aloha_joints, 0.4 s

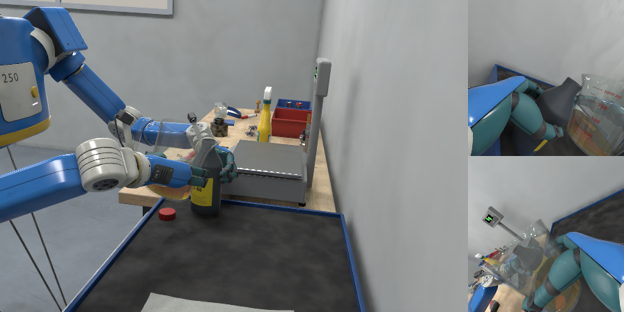R joints 18 39 -5 100 -88 59 -132, 577 -151 146, -14 97 -21, 95 7 -29, 96, tips 15 -15 121, 20 109 121, 4 106 125. L joints 34 23 -29 80 98 -37 20, 625 -52 101, -21 -96 -20, -98 21 0, 65, tips 15 -7 124, 21 -86 125, 4 -88 125. Torso joints 717. Camera 784 -952 433, -10 95 -30, 99 13 6
[0.585, 0.397, -0.501, 1.396, 1.718, -0.649, 0.353, 0.67, 0.015, -0.007, 0.124, 0.021, -0.086, 0.125, 0.004, -0.088, 0.125, 0.316, 0.688, -0.095, 1.743, -1.529, 1.030, -2.310, 1.00, 0.015, -0.015, 0.121, 0.020, 0.109, 0.121, 0.004, 0.106, 0.125, 0.717]

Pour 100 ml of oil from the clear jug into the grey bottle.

[0.575, 0.389, -0.499, 1.389, 1.723, -0.651, 0.332, 0.52, 0.017, -0.041, 0.119, 0.020, -0.064, 0.123, 0.004, -0.075, 0.124, 0.322, 0.779, -0.143, 1.931, -1.423, 1.199, -2.053, 0.96, 0.016, 0.004, 0.124, 0.020, 0.090, 0.125, 0.004, 0.088, 0.126, 0.717]
